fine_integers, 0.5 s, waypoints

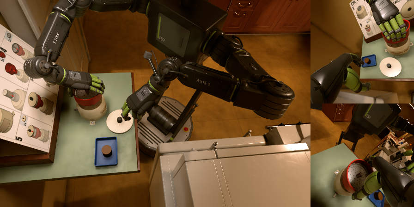R 497 -107 160, -2 0 -100, -88 47 1, 96, tips 14 -9 123, 20 116 117, 2 113 121, -12 109 119, -28 106 101. L 437 124 202, 0 0 -100, -96 29 0, 63, tips 15 -8 124, 24 -86 125, 6 -86 125, -10 -41 66, -21 -39 60. Base. Camera 716 389 879, -44 -30 -85, -66 74 8
49739,-10748,16000,16156,-26776,-135,9600,1390,-887,12324,2020,11584,11709,205,11251,12131,-1202,10934,11943,-2756,10582,10117,43704,12411,20211,18743,-25198,64,6279,1517,-795,12424,2408,-8570,12537,601,-8580,12547,-960,-4054,6647,-2099,-3881,5978,0,0,0

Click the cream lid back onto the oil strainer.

46751,-15513,20561,17474,-25986,-123,9600,1560,-3079,11125,2126,12520,11118,307,12511,11182,-1209,12473,10948,-2847,11987,8964,44523,5072,12511,21739,-22745,10,6248,1506,-859,12423,2413,-8599,12536,603,-8590,12544,-964,-4057,6590,-2076,-3874,5980,-16,9,3
